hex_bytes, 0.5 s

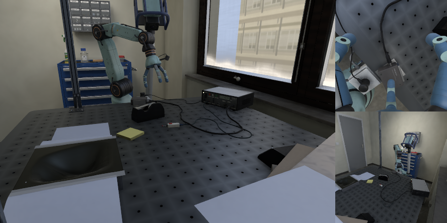R -57 205 1203, 24 94 -23, -70 1 -71, 131, tips 0 -73 146, 63 36 147, -64 37 147. Camera 338, 0 30 95, 100 0 0

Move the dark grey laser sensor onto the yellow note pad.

403AAE83054A7FE9FA14F800800800800800800800800800
